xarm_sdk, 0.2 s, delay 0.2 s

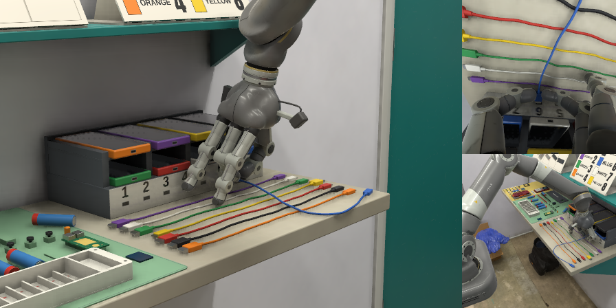R 704 163 26, 21 7 -98, -17 98 3, 8, tips 0 -17 158, 30 94 177, 0 15 161, -30 103 174. Camera -204 1060 352, 70 -68 -22, -70 -72 -1
arm.set_servo_cartesian([704.3, 163.1, 26.0, 178.3, 12.6, -170.5])
arm.set_gripper_position(45)
arm.move_thumb(0.0, -16.8, 158.1)
arm.move_index(30.3, 94.3, 176.7)
arm.move_middle(0.0, 14.5, 161.3)
arm.move_ring(-30.3, 102.7, 173.6)

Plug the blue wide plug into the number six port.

arm.set_servo_cartesian([710.7, 164.6, 25.6, 179.2, 12.7, -170.2])
arm.set_gripper_position(0)
arm.move_thumb(0.0, -10.2, 154.1)
arm.move_index(30.3, 93.2, 176.8)
arm.move_middle(0.0, 2.2, 154.7)
arm.move_ring(-30.3, 108.0, 170.6)
